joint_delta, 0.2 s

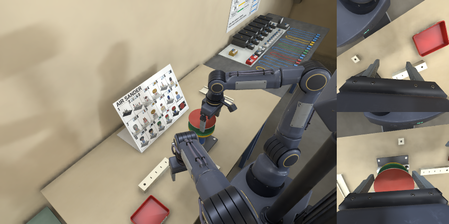R joints -52 11 -26 100 -13 80 31, 366 -114 230, 0 0 -100, 2 100 0, 108. L joints -17 7 10 118 -21 66 3, 325 132 149, 0 0 -100, 57 82 0, 75. Torso joints 480. Base. Camera 89 508 969, 44 -54 -72, -77 -63 -1

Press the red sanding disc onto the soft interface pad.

R509506498528499463497491
